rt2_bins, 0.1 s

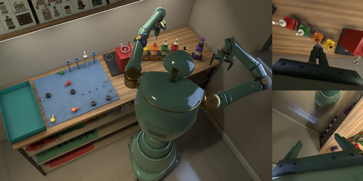R 397 -261 1186, 0 0 -100, 0 100 0, 110. L 649 245 1073, 0 1 -100, -60 80 1, 9. Base. Camera -797 -26 2451, 53 15 -83, 33 -94 4

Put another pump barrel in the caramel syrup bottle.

0 128 128 128 128 128 128 0 128 128 120 128 128 128 255 128 128 128
